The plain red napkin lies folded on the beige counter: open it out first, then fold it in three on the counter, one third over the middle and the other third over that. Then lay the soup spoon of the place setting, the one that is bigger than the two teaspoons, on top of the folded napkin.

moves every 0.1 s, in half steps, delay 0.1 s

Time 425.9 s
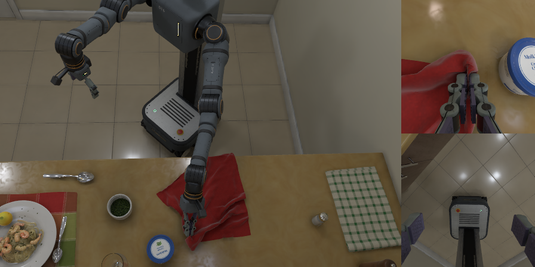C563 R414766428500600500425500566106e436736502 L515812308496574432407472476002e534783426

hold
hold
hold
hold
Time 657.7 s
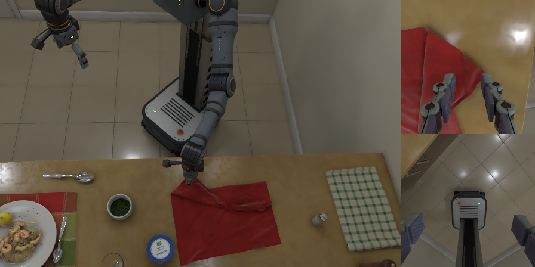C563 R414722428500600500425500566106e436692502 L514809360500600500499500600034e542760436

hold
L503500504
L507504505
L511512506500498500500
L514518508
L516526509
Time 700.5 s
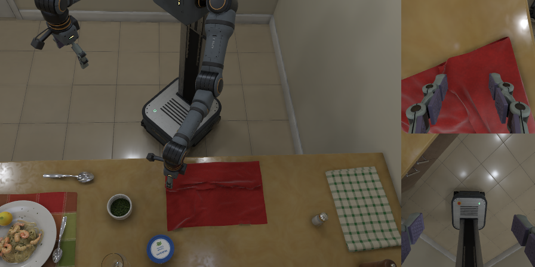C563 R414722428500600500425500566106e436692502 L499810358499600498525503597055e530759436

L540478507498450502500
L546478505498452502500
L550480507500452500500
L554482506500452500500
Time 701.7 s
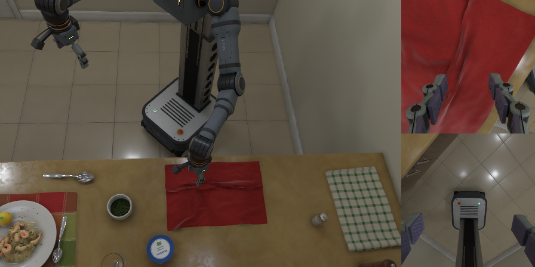C563 R414722428500600500425500566106e436692502 L521803359499600494451505587055e552760438

L548492505498450500500
L545492503498450500500
L543492502496452501500
L539492503494452501500
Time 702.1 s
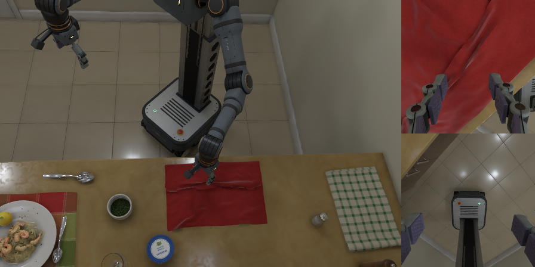C563 R414722428500600500425500566106e436692502 L528802359500600493430505571055e558759438

L539492501492452502500
L537492501492452502500
L537492501490452502500
L537492501490452502500
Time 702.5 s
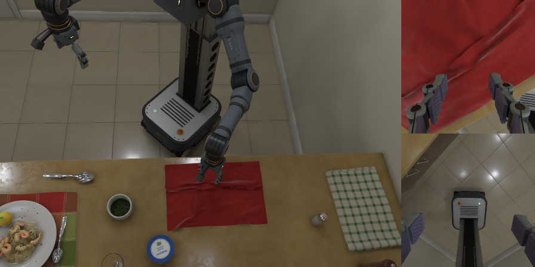C563 R414722428500600500425500566106e436692502 L534802359501599490414506551055e564757440

L537492501490452502500
L537492501490452502500
L537494501492452502500
L535494503492452502500
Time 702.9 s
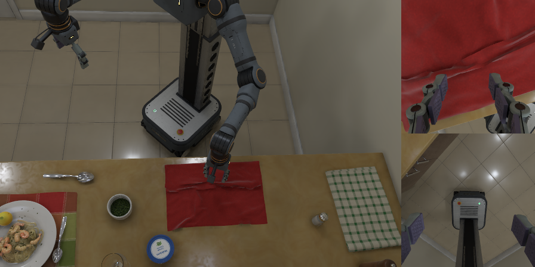C563 R414722428500600500425500566106e436692502 L540801358503599486404507527055e570755441

L535494501490452502500
L535494501490450502500
L535494501490450502500
L533494502490452502500
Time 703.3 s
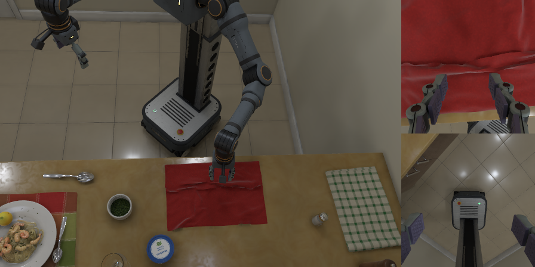C563 R414722428500600500425500566106e436692502 L545800358507598482400507502055e575752442

L533494502492452502500
L533494500492452502500
L533494500492452502500
L531496500490452502500
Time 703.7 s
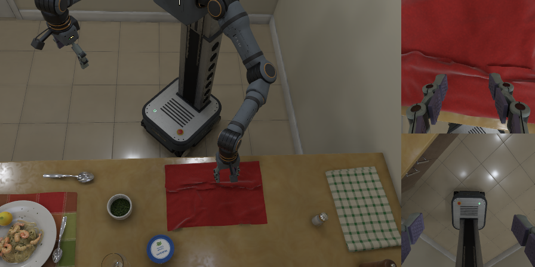C563 R414722428500600500425500566106e436692502 L550800357510597480403506477055e578749443

L527496501490456502500
L525496501492460502500
L519496502494468501500
L515496501496476501500
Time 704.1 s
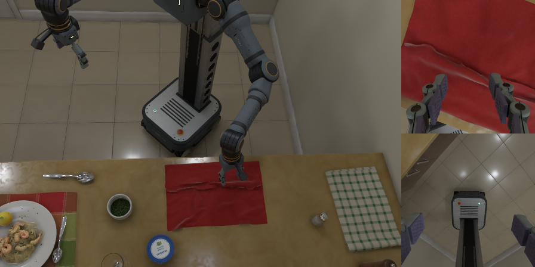C563 R414722428500600500425500566106e436692502 L554800357514597479411503454055e580748444

L509496502
L505496503498492500500
hold
hold
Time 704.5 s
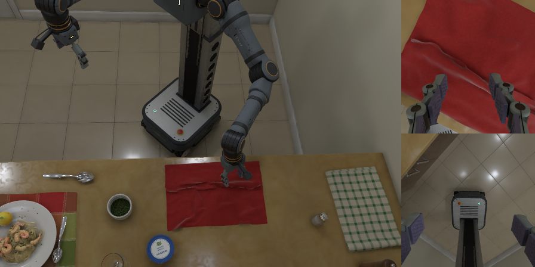C563 R414722428500600500425500566106e436692502 L556800356516596479417502445055e580748443

hold
hold
L497500496498504498480
L493504487495508497500
L488510472491514498500
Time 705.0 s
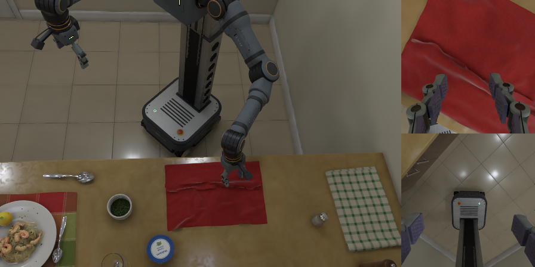C563 R414722428500600500425500566106e436692502 L556800356516596478417502445052e580748443

L484514458487518496500
L477518445483524497500
L473520436481528496500
L470522428478532494500
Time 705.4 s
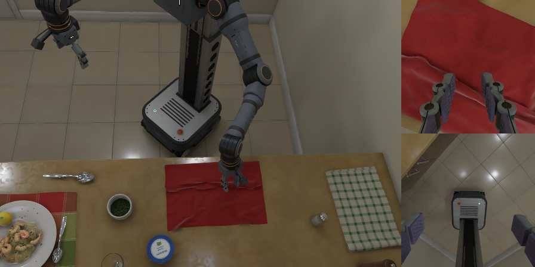C563 R414722428500600500425500566106e436692502 L553802349515595471412500453035e575752442

L468524427478532494500
L467524425477534494500
L467526425477534494500
L467524425477534494500
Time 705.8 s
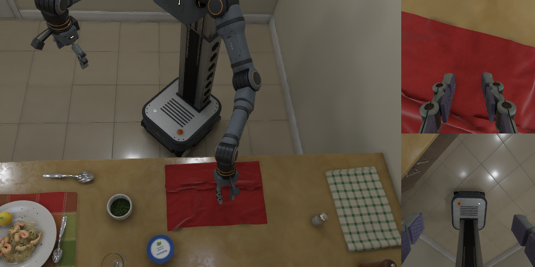C563 R414722428500600500425500566106e436692502 L549807338512591460405498468035e565757440

L468524427477532494500
L471520432478530494500
L474518440480526494500
L479512453485522495500
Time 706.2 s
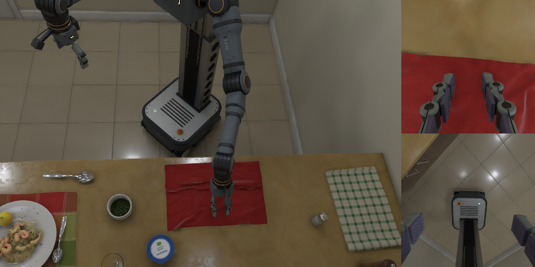C563 R414722428500600500425500566106e436692502 L544811326506586449401498484035e555758437

L483508465487516496500
L490504480491510498500
hold
hold
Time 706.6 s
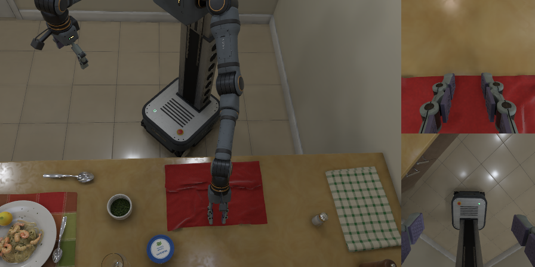C563 R414722428500600500425500566106e436692502 L542813320503583444400499493035e548755434

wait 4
L499494506
hold
hold
L502494508
hold
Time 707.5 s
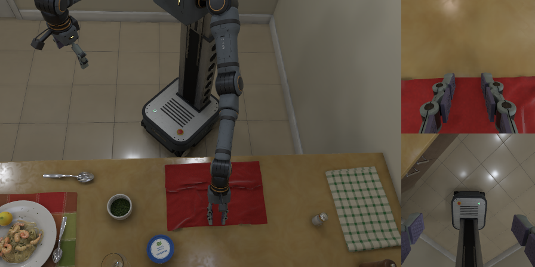C563 R414722428500600500425500566106e436692502 L541813320503582443400500493035e548755433

hold
hold
hold
L501498504
L501502504
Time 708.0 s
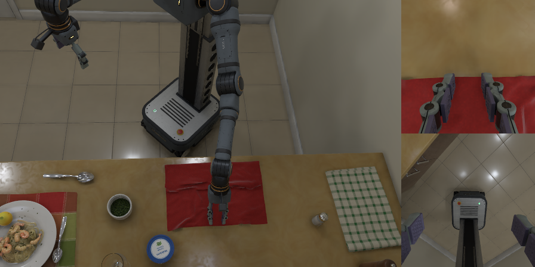C563 R414722428500600500425500566106e436692502 L542813320503582443400500493035e548755434

L500510502
L500514502
L501518504
L499518506
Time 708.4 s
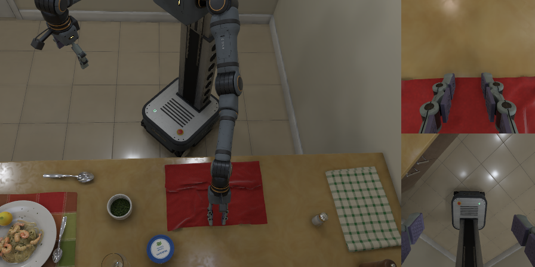C563 R414722428500600500425500566106e436692502 L542814320503582443400500493035e547754433

L499516506
L499512506
L499506506
hold
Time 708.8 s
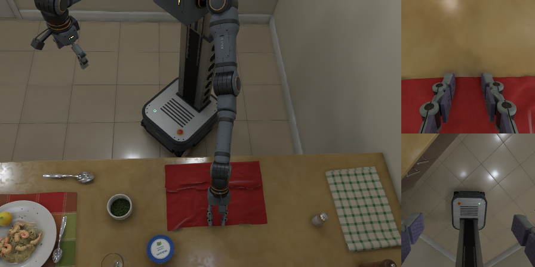C563 R414722428500600500425500566106e436692502 L542818320503582443400500493035e545753432

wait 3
L502502508
hold
L502504508
hold
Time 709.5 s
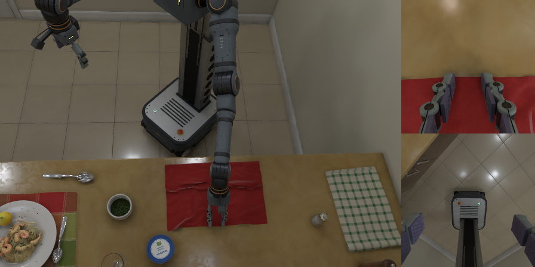C563 R414722428500600500425500566106e436692502 L542818319503582443400500493035e544753432

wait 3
L502506508
hold
L502508508
hold
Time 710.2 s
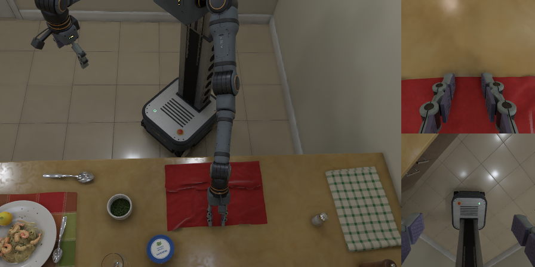C563 R414722429500600500425500566106e436692502 L542818319503582442400500494035e544752432

hold
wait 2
L502510508
hold
L500512508
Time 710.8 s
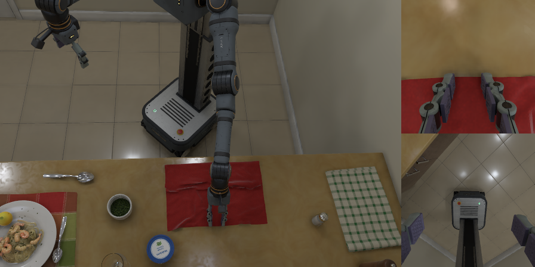C563 R414722429500600500425500566106e436692502 L542818319503582442400500494036e544752431

hold
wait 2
L502514508
L502516508
hold
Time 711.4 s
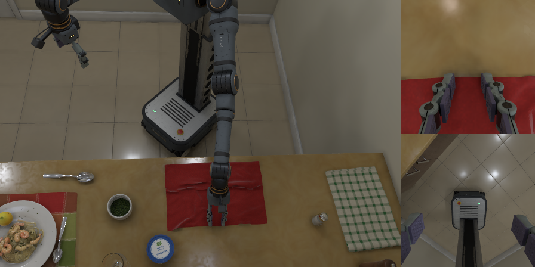C563 R414722429500600500425500566106e436692502 L542818319504581442400500493036e543752431

hold
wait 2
L500516508502500502490
L500516508502500502490
L500514508502500500490
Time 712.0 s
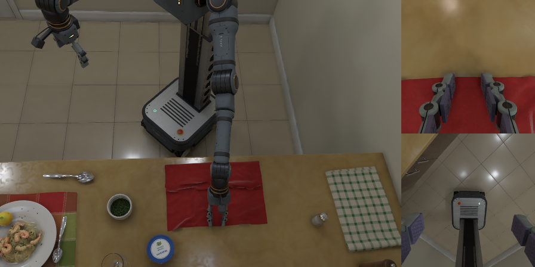C563 R414722429500600500425500566106e436693502 L542818319504581442400500493036e543751431

L500516508502500500490
L500516508504500499490
L502516508504500501490
hold
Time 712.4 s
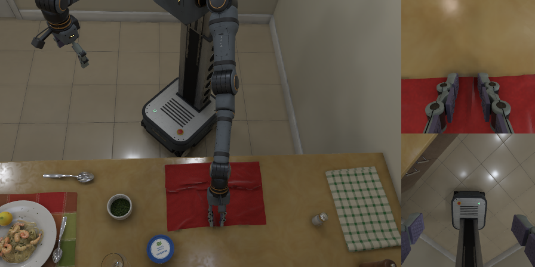C563 R414722429500600500425500566106e436693502 L542818319504581442400500494024e543752431

hold
hold
L500514510502500500500
hold
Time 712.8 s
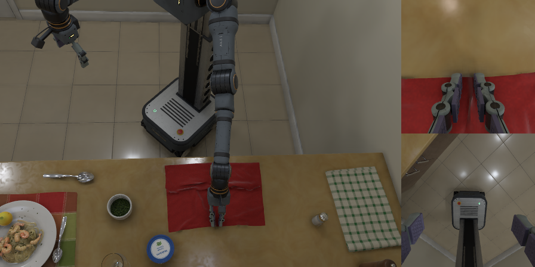C563 R414722429500600500425500566106e436693502 L542818319503581442400499494017e542750430

hold
hold
hold
hold
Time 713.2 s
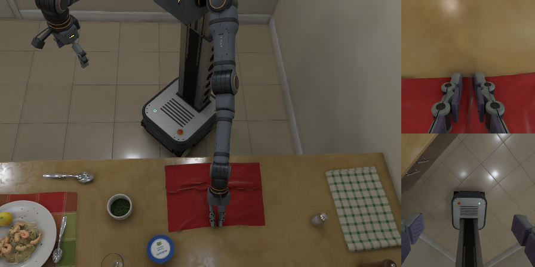C563 R414722429500600500425500566106e436693502 L542818319503581442400500494017e543752431

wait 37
L502514510504500501492
L502516510504500501492
L502516510504500501492
hold
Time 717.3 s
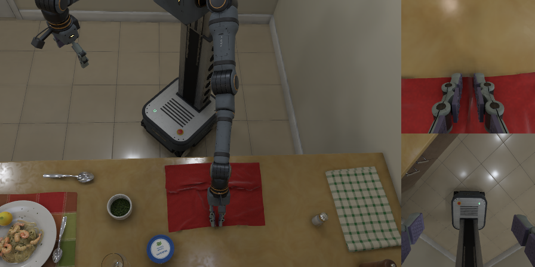C563 R414722429500600500425500566106e436692502 L542818319503581442400499494012e543751431

L500514510502500500495
hold
hold
hold
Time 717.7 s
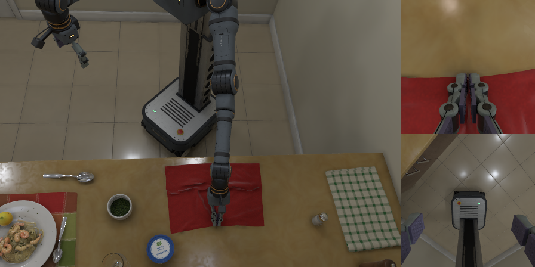C563 R414722429500600500425500566106e436692502 L542818319503581442400500494003e543751431

hold
hold
hold
hold
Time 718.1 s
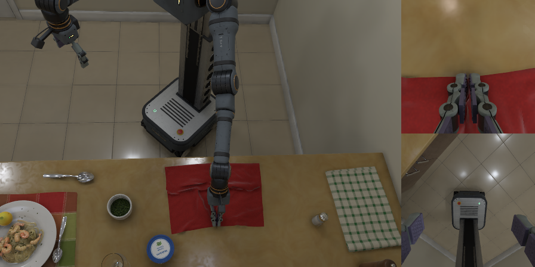C563 R414722429500600500425500566106e436692502 L541818319503581442400499494003e543752431

hold
hold
hold
L502514510
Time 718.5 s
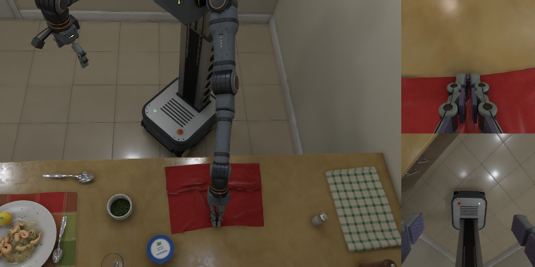C563 R414722429500600500425500566106e436692502 L541818319503581442400499494003e543752431

hold
hold
hold
hold
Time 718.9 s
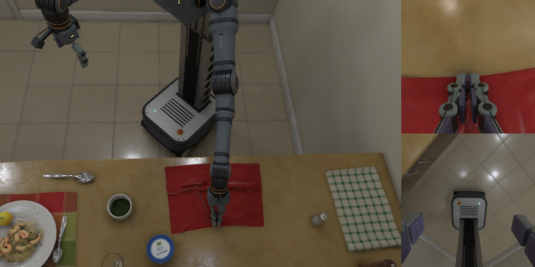C563 R414722429500600500425500566106e436692502 L541818319503581442400499494003e543752431

hold
hold
hold
hold
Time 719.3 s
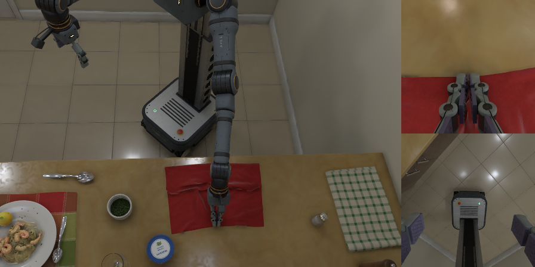C563 R414722429500600500425500566106e436692502 L541818319503581442400499494003e543752431

hold
hold
hold
hold
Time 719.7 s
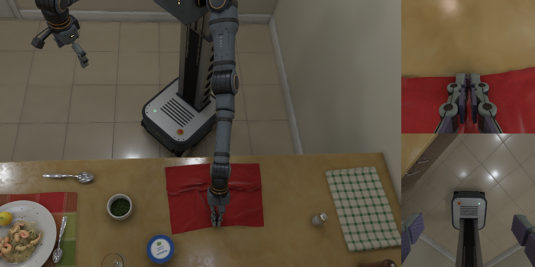C563 R414722429500600500425500566106e436692502 L541818319503581442400499494003e543752431

hold
hold
hold
hold
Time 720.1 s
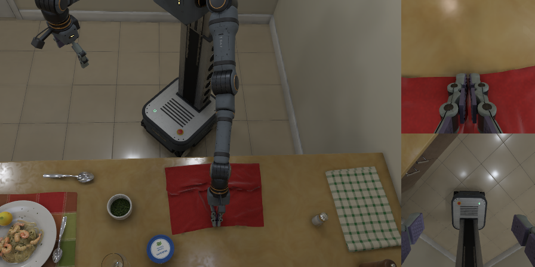C563 R414722429500600500425500566106e436692502 L541818319503581442400499494003e543752431

hold
hold
hold
hold
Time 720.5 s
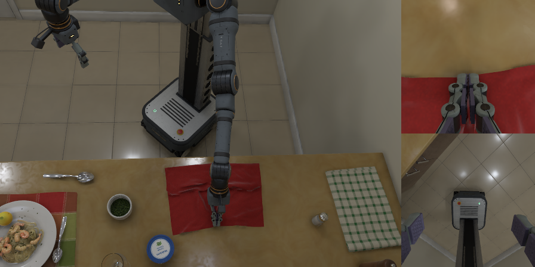C563 R414722429500600500425500566106e436692502 L541818319503581442400500494003e543752431

hold
hold
hold
hold
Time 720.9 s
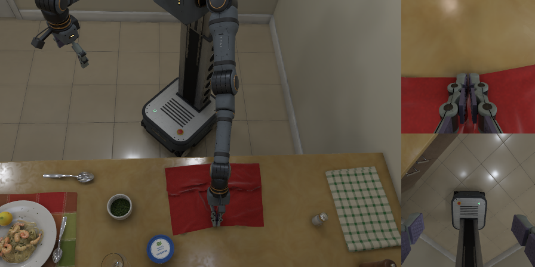C563 R414722429500600500425500566106e436692502 L541818319503581442400500494003e543752431

hold
hold
hold
hold
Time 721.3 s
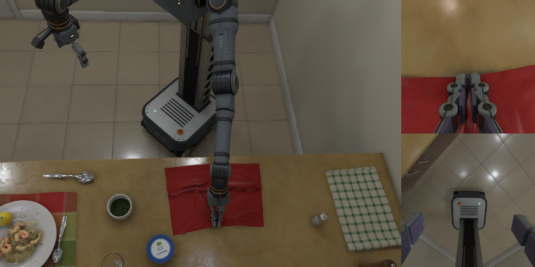C563 R414722429500600500425500566106e436692502 L541818319503581442400500494003e543752431

hold
hold
hold
hold
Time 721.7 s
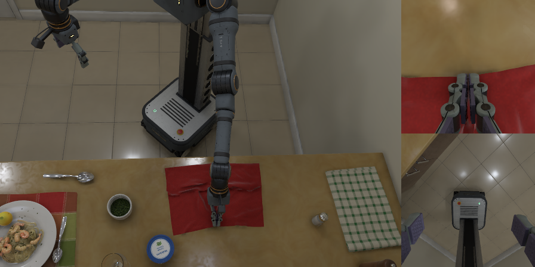C563 R414722429500600500425500566106e436692502 L541818319503581442400499494003e543752431

hold
hold
hold
hold
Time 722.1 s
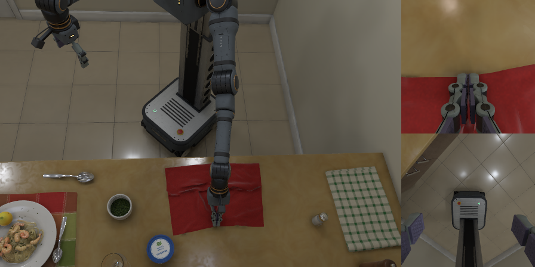C563 R414722429500600500425500566106e436692502 L541818319503581442400499494003e543752431

hold
hold
hold
hold
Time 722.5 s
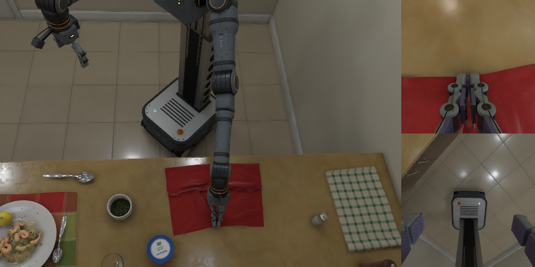C563 R414722429500600500425500566106e436692502 L541818319503581442400500494002e543752431

hold
hold
hold
hold
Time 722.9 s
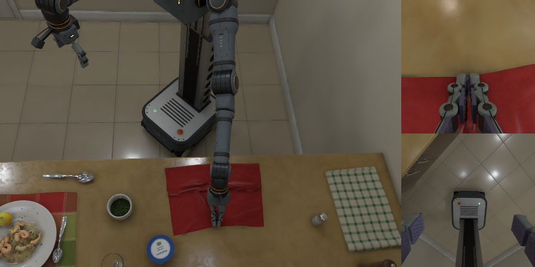C563 R414722429500600500425500566106e436692502 L541818319503581442400499494002e543752431

hold
hold
hold
hold
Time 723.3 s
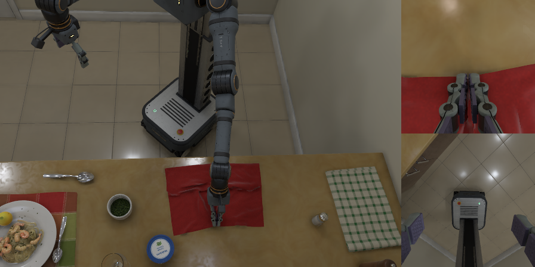C563 R414722429500600500425500566106e436692502 L541818319503581442400500494003e543752431

hold
hold
hold
hold
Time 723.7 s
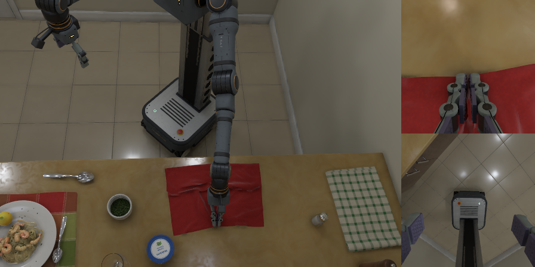C563 R414722429500600500425500566106e436692502 L542818319503581442400500494003e543752431

hold
hold
hold
hold
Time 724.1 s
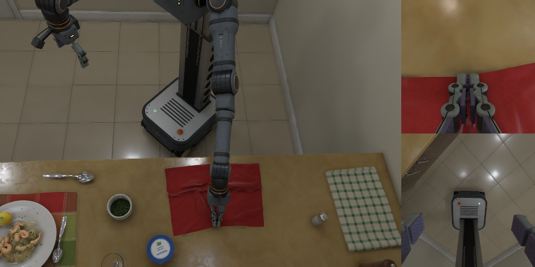C563 R414722429500600500425500566106e436692502 L541818319503581442400500494003e543752431

hold
hold
hold
hold
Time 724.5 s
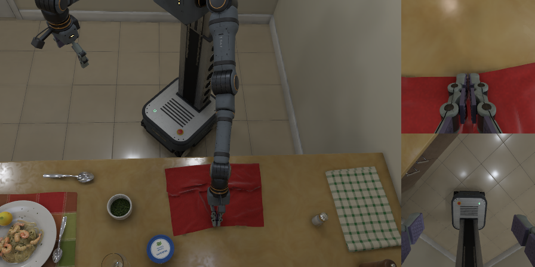C563 R414722429500600500425500566106e436692502 L541818319503581442400499494002e543752431

hold
hold
hold
hold
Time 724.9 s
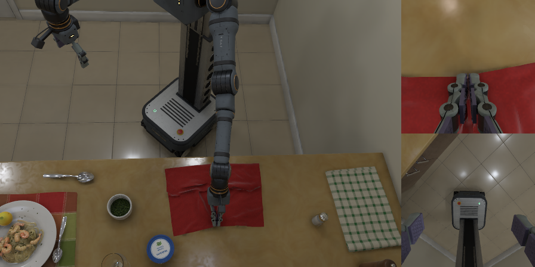C563 R414722429500600500425500566106e436692502 L541818319503581442400499494002e543752431

hold
hold
hold
hold
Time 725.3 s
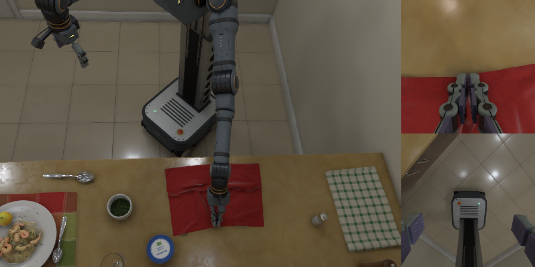C563 R414722429500600500425500566106e436692502 L541818319503581442400499494003e543752431

hold
hold
hold
hold
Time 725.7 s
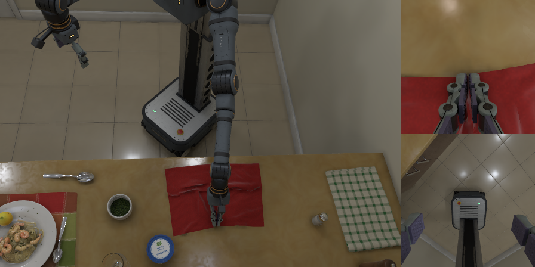C563 R414722429500600500425500566106e436692502 L541818319503581442400499494004e543752431

hold
hold
hold
hold
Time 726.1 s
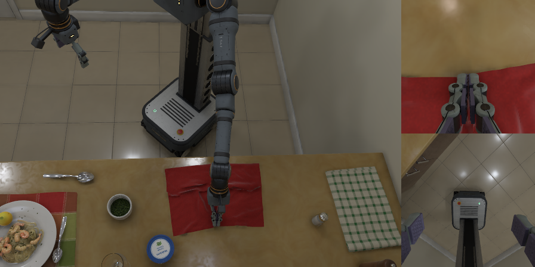C563 R414722429500600500425500566106e436692502 L541818319503581442400499494003e543752431

hold
hold
hold
hold
